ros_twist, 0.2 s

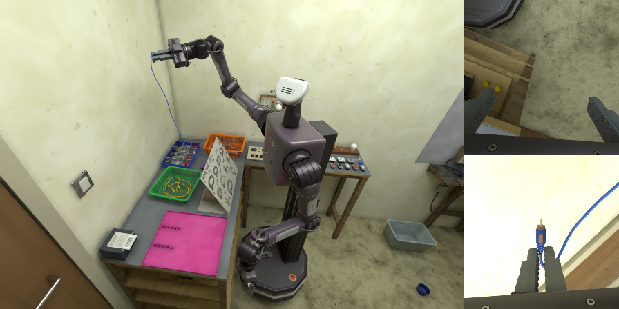R 607 -246 1620, 97 25 -5, -21 63 -74, 7. L 324 369 841, 0 0 -100, 0 100 0, 110. Base. Camera 469 775 1818, -16 -79 -59, -98 19 0

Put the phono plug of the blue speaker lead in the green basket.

right_twist: {linear: {x: 0.000, y: 0.000, z: 0.000}, angular: {x: 0.00, y: 0.00, z: 0.00}}
right_gripper: {position: 0.000}
left_twist: {linear: {x: 0.000, y: 0.000, z: 0.000}, angular: {x: 0.00, y: 0.00, z: 0.00}}
left_gripper: {position: 0.110}
cmd_vel: {linear: {x: 0.000, y: 0.000}, angular: {z: 0.00}}
